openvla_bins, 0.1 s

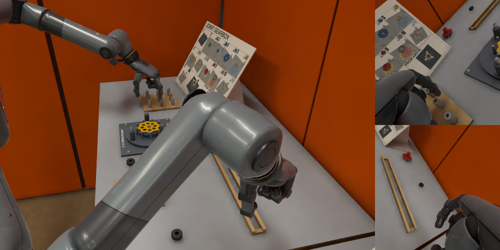R 127 138 537, 0 86 52, 68 -38 63, 15, tips 17 24 108, 26 68 109, 6 44 75, -13 40 67. L -146 -119 1153, 1 85 52, -100 -3 7, 49, tips 17 -1 124, 28 -91 125, 6 -43 75, -13 -40 67. Base. Camera 559, 0 -85 -52

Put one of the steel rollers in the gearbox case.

128 128 128 128 128 128 40 128 128 128 128 128 128 128 128 128 128 128 128 128 128 128 128 129 127 88 128 128 128 128 129 128 128 128 128 128 128 128 128 128 128
